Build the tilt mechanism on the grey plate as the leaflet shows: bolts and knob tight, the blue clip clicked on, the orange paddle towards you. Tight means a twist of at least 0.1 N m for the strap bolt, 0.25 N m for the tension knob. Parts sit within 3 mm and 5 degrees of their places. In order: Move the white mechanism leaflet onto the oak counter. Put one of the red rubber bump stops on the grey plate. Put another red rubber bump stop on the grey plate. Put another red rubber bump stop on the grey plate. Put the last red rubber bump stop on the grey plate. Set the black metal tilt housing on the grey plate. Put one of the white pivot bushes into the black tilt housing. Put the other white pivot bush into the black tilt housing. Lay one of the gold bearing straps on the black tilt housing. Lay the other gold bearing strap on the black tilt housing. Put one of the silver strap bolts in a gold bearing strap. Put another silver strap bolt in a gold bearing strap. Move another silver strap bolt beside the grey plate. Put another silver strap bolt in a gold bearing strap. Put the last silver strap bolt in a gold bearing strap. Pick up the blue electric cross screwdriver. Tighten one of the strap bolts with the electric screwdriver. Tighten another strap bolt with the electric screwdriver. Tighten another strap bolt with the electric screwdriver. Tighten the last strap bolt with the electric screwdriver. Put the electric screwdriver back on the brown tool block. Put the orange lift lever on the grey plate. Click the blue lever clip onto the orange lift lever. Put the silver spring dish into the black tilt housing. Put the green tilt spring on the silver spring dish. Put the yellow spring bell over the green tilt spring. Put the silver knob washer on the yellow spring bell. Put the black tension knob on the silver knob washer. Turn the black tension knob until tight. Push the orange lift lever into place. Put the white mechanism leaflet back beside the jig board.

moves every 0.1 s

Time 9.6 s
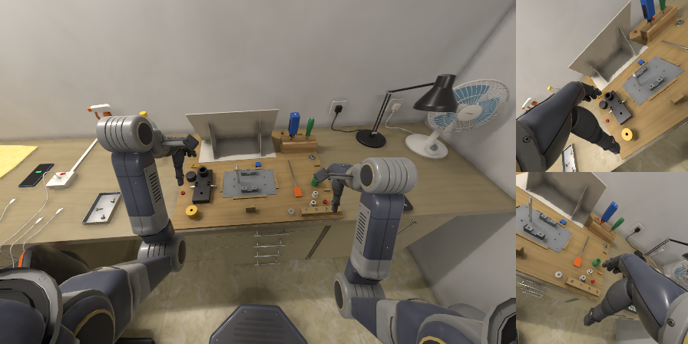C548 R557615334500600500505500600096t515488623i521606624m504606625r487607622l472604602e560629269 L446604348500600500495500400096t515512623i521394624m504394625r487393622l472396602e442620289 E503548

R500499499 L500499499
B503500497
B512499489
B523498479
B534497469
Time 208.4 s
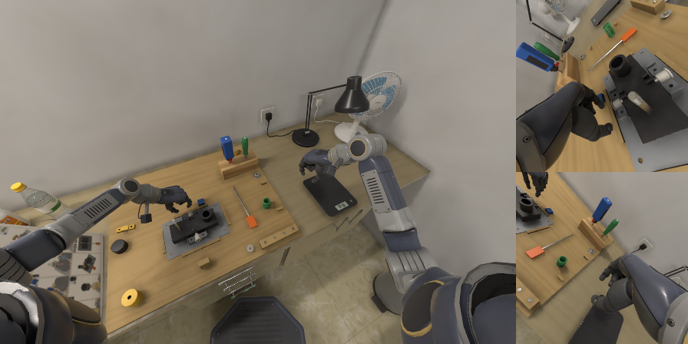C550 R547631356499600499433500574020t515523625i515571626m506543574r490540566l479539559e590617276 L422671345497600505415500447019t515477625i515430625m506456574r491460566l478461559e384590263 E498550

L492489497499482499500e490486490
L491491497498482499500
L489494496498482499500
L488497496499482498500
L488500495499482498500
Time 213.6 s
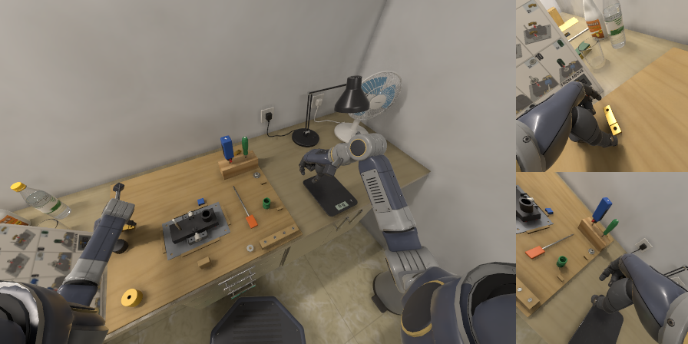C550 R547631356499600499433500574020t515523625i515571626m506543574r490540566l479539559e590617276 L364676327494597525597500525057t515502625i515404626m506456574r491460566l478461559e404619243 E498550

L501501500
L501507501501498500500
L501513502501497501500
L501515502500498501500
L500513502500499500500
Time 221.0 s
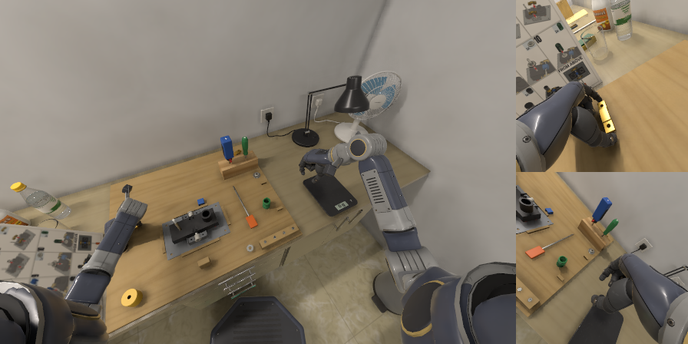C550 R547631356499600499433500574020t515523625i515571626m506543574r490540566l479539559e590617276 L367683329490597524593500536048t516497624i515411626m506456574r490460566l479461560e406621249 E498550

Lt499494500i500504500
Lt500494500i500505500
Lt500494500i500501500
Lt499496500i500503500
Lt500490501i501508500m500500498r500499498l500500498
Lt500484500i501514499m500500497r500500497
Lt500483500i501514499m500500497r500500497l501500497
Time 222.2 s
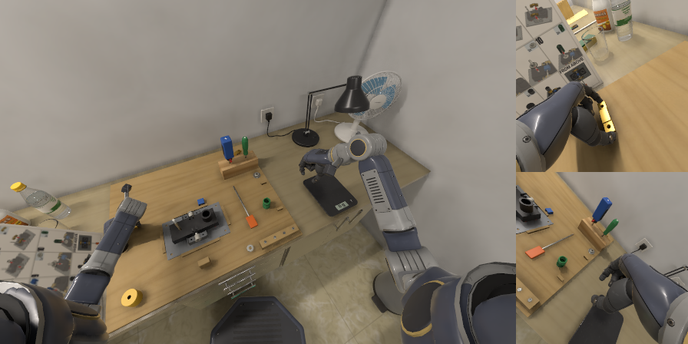C550 R547631356499600499433500574020t515523625i515571626m506543574r490540566l479539559e590617276 L368681328490597524593501536042t515493624i515416625m506456567r490460559l479460554e406621248 E498550

L501471500
L504460500500499500500m500500497r500499498l500499498e492494500
L516461502500498500500e494495504
L529470505e499498509
L542481508500499500500t502484499i501515499m500499498r499499499l500499499e505502514
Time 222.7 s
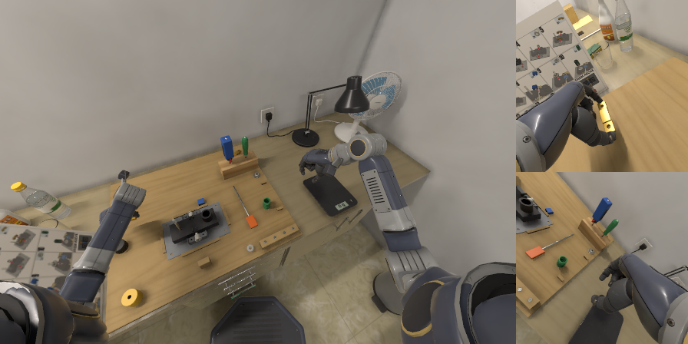C550 R547631356499600499433500574020t515523625i515571626m506543574r490540566l479539559e590617276 L376664330490597524593501537042t515493624i515416625m506456564r490459557l479459552e404619249 E498550

L550488509500498500500e509504518
L554491510e511503521
L553491510500498500500e512502524
L553491509e513501526
L550491508500499499500e513500526
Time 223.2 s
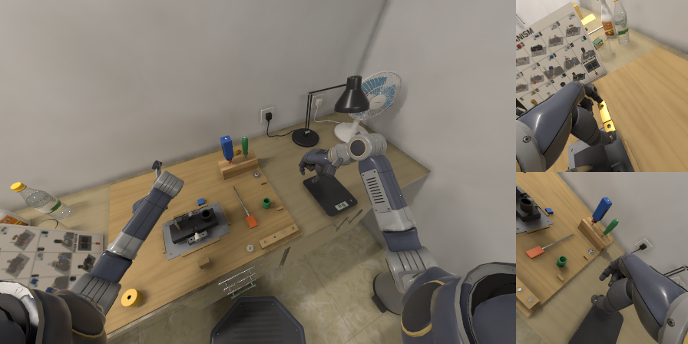C550 R547631356499600499433500574020t515523625i515571626m506543574r490540566l479539559e590617276 L405659336489597524592501540043t516493624i515416625m506455562r490458556l478459551e410621260 E498550

L536493506e510499521
L522496504500499500500e506499514
L515497502e505498510
L514497501e506500508
L514497502e510503506
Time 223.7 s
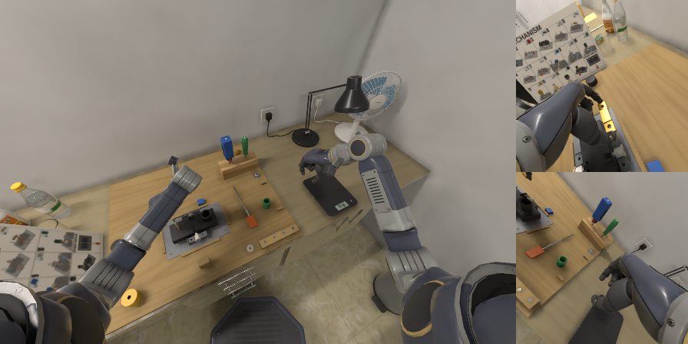C550 R547631356499600499433500574020t515523625i515571626m506543574r490540566l479539559e590617276 L416657338489597524591501541043t516493624i515416625m506455562r490458556l478459551e414620268 E498550

L516496505501500499500e523510504
L516496505e541518498
L520501501500499500500e545517498
L529506501e542511503
L527516503500499501500e535507502
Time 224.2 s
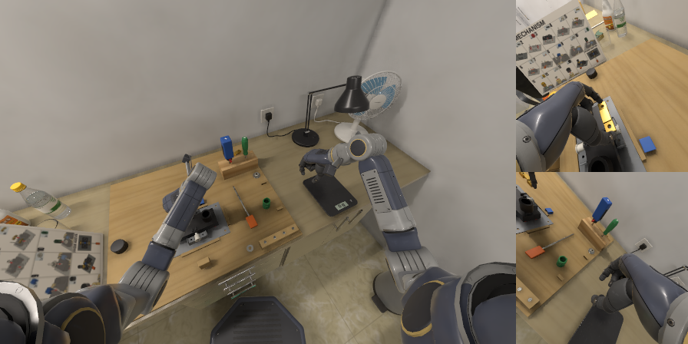C550 R547631356499600499433500574020t515523625i515571626m506543574r490540566l479539559e590617276 L428658340489597523591500542043t516493624i515416625m506455562r490458556l478459551e433627268 E498550

L516532502500499501500
L506535500501499500500
L501526499501499499500
L500514499
L499505499
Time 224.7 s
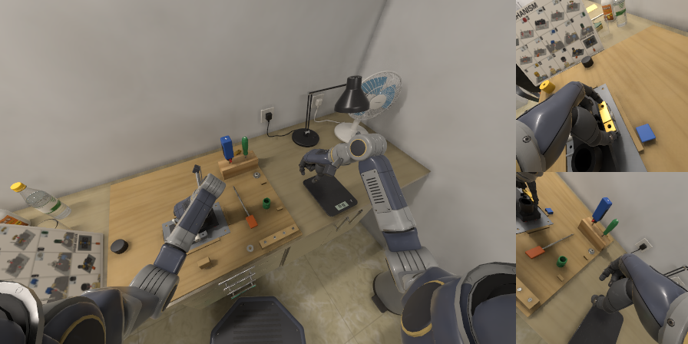C550 R547631356499600499433500574020t515523625i515571626m506543574r490540566l479539559e590617276 L431672341489597523590500544043t516493624i515416625m506455562r490458556l478459551e439629267 E498550

L500500499500500500500
hold
hold
L499500498
L498502498
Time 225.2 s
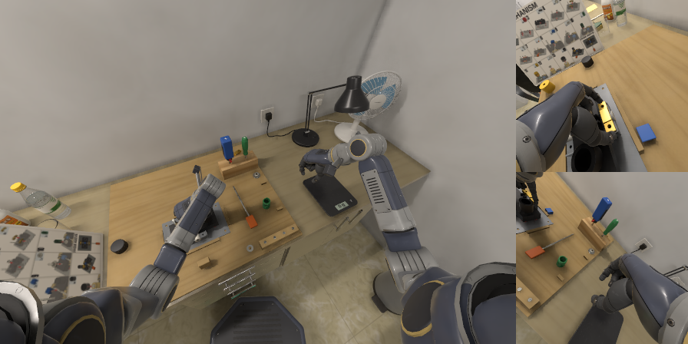C550 R547631356499600499433500574020t515523625i515571626m506543574r490540566l479539559e590617276 L431672341489597523590500544043t516493624i515416625m506455562r490458556l478459551e439629267 E498550

L498504498
L499505498
L500505499
L500505499
hold
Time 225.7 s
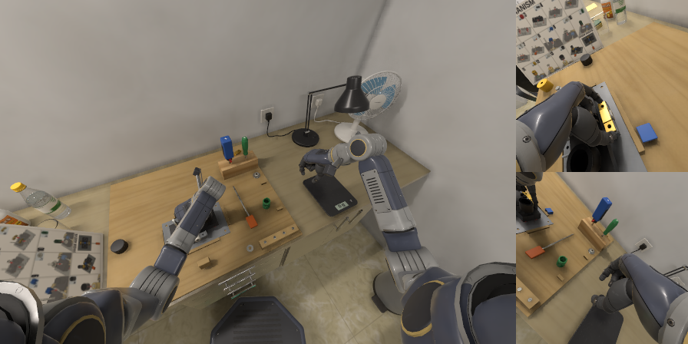C550 R547631356499600499433500574020t515523625i515571626m506543574r490540566l479539559e590617276 L431675340488597523590500544043t516493624i515416625m506455562r490458556l478459551e439629266 E498550

hold
L500500499t501485499i501514499r500499499
Lt500493500i500507500r500499500
Lt500501500i500499500r500501500
Lt500502500i500498500r500501500
Lt500502500i500497500
Lt500503500i500497500
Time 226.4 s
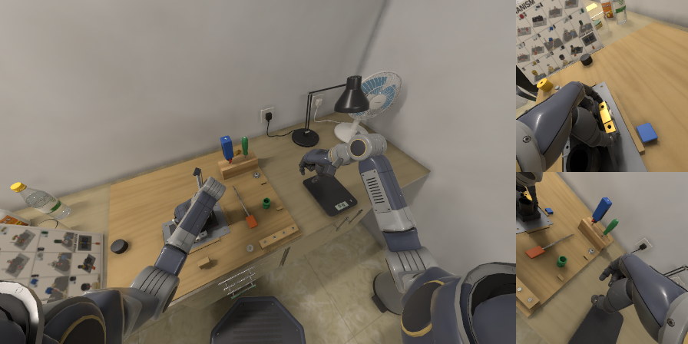C550 R547631356499600499433500574020t515523625i515571626m506543574r490540566l479539559e590617276 L431675340488597523590500544047t515496624i515413625m506455562r490459556l478459551e439629266 E498550

Lt500506500i500492500m500501503r500501502l500501501
Lt500505500m500501506r500501506l500501503
Lt500503500m500500507r500501505l501503504
Lm500500506l501501505
Lm500500506r500500502
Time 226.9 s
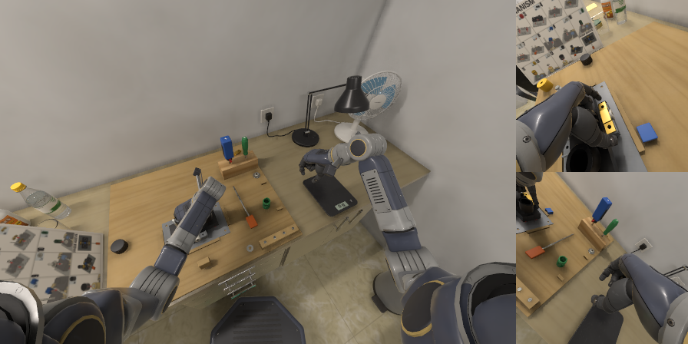C550 R547631356499600499433500574020t515523625i515571626m506543574r490540566l479539559e590617276 L431675340489597523590500544055t515501624i515406625m506456570r490460562l479461556e439629266 E498550

Lr500500502l500500503
L499499499r500500502
L499494499m500500501r500500502l500500502
L500488499r500500502
L499477499r500500502
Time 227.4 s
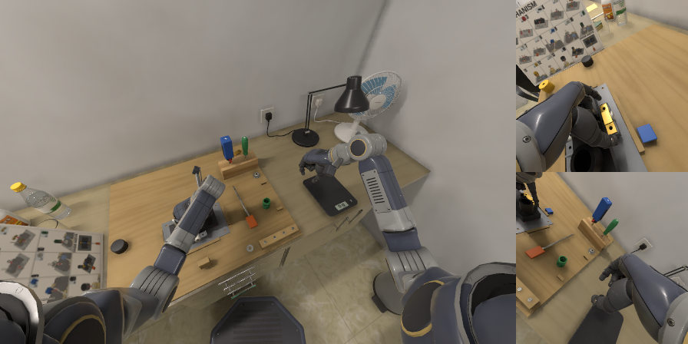C550 R547631356499600499433500574020t515523625i515571626m506543574r490540566l479539559e590617276 L431671340489597523590500544055t515501624i515406625m506456574r490460565l478461559e439629266 E498550

L499463499
L492459494499501500500
L483465487498502500500e500502495
L472476478496503499500e504506484
L462485471495505498500
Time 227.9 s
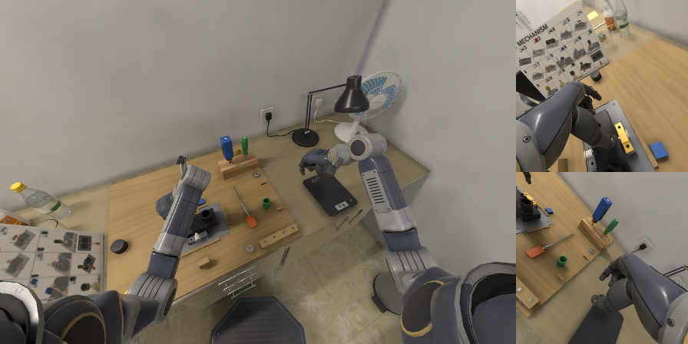C550 R547631356499600499433500574020t515523625i515571626m506543574r490540566l479539559e590617276 L422654334491598520592500540055t515501624i515406625m506456574r490460566l478461559e439630263 E498550

L456491468494505498500
L455492468494505499500
L456492468494506499500
L457492468494505499500
L457491468494505498500
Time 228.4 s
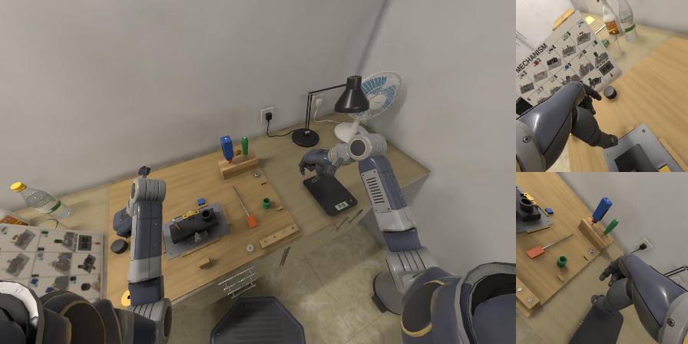C550 R547631356499600499433500574020t515523625i515571626m506543574r490540566l479539559e590617276 L398650316496599510595501531055t515501624i515406625m506456574r490460566l478461559e440633251 E498550

L457491468494505498500
L457492468494506499500
L457492468494506499500
L464493473495504499500
L474494480496503499500
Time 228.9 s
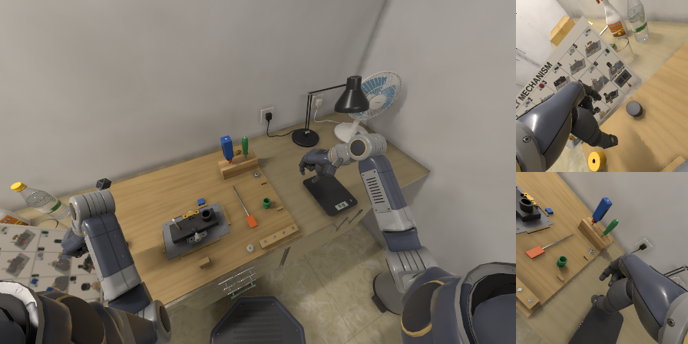C550 R547631356499600499433500574020t515523625i515571626m506543574r490540566l479539559e590617276 L377645300500600500598500521055t515501624i515406625m506456574r490460566l478461559e439633248 E498550

L485497488
hold
hold
hold
hold
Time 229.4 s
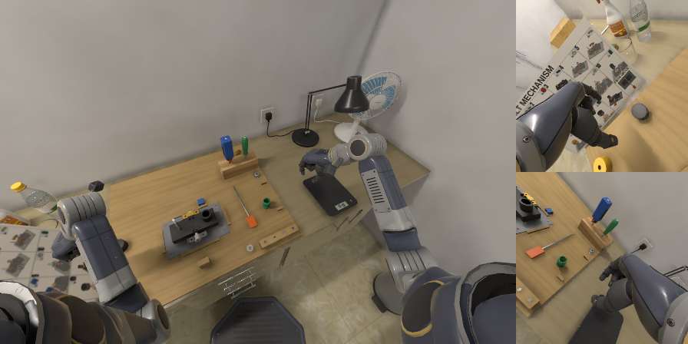C550 R547631356499600499433500574020t515523625i515571626m506543574r490540566l479539559e590617276 L374645298500600498598500520055t515501624i515406625m506456574r490460566l478461559e438633248 E498550

L500499499 B501499499
B505492490
B512480476
B520468462
B525458450
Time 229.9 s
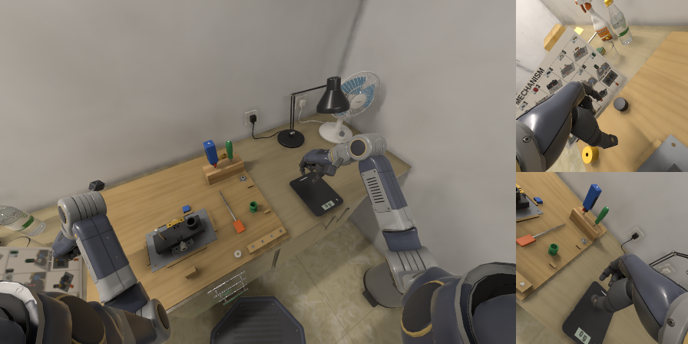C550 R549631357500600499433500574020t515523625i515571626m506543574r490540566l479539559e589617277 L376645299501600499598499520055t515501624i515406625m506456574r490460566l478461559e438633247 E498550

B528452443
B529450441
B528453444
L498500496500500500500 B524460452
B518470464
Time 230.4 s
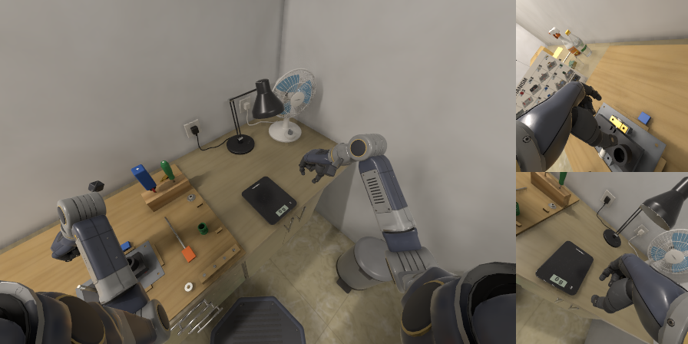C550 R547631355498600499433500574020t515523625i515571626m506543574r490540566l479539559e586617275 L374644298500600498598501520055t515501624i515406625m506456574r490460566l478461559e435633245 E498550

B511482478
B505493489
B509493487
L496501498 B519485475
B530474460
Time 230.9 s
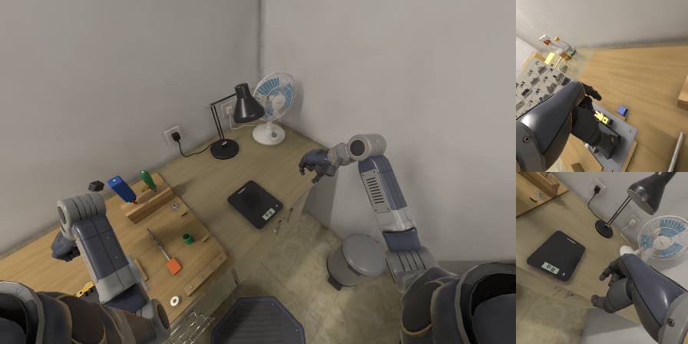C549 R548630357500600499433500574020t515523625i515571626m506543574r490540566l479539559e591617279 L375646300501600499598499520055t515501624i515406625m506456574r490460566l478461559e440633249 E498550

B538466449
B543462442
B543461441
B539464445
B533470453
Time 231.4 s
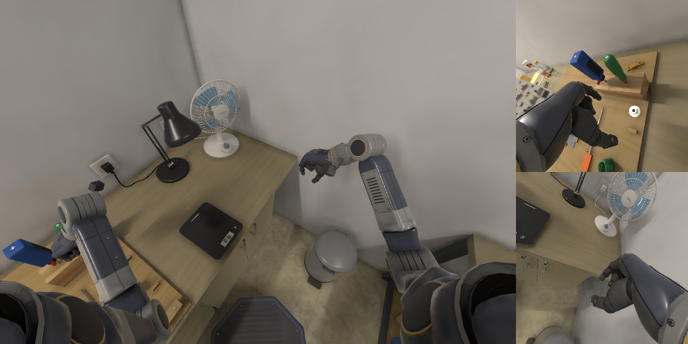C550 R547631355499600498433500574020t515523625i515571626m506543574r490540566l479539559e587617274 L374645298500600498598501520055t515501624i515406625m506456574r490460566l478461559e436633244 E498550

B525478465
B514488480
hold
hold
hold
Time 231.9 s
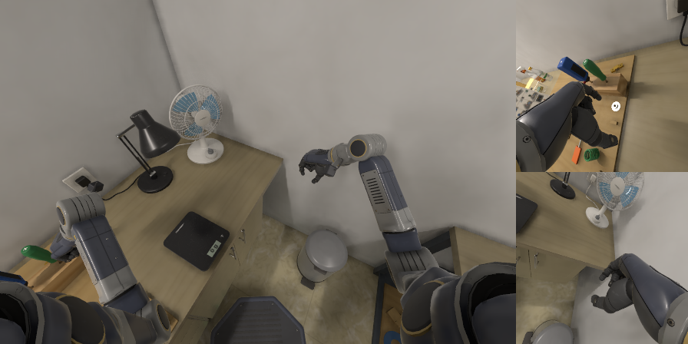C550 R547631356499600499433500574020t515523625i515571626m506543574r490540566l479539559e590617276 L374645298500600498598500520055t515501624i515406625m506456574r490460566l478461559e439633248 E498550

hold
hold
hold
hold
hold
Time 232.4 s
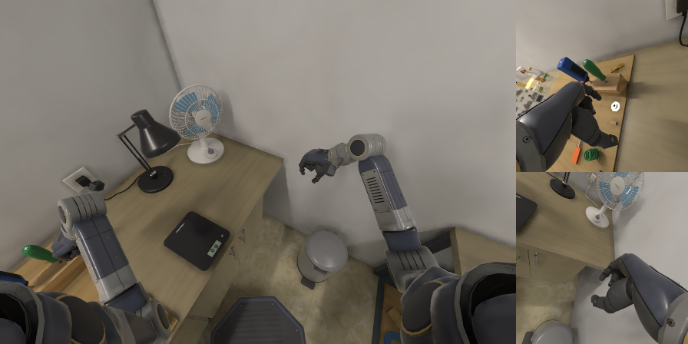C550 R547631356499600499433500574020t515523625i515571626m506543574r490540566l479539559e590617276 L374645298500600498598500520055t515501624i515406625m506456574r490460566l478461559e438633248 E498550

hold
hold
R500501500 L500501500
R500507500e500507501 L501507500e499507501
R500515499e500516501 L501515499e499516501
